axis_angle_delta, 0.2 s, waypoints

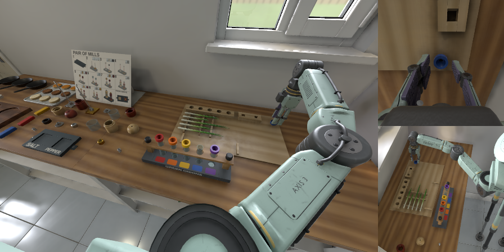R 836 -293 54, 0 0 -100, 100 0 0, 44. Base. Camera 235 20 499, 68 18 -71, 25 -97 0

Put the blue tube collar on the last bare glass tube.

position: 0.0 0.0 -1.9; rotation: 0.22 -0.98 0.01 0.2
base: 0.0 0.0 0.0
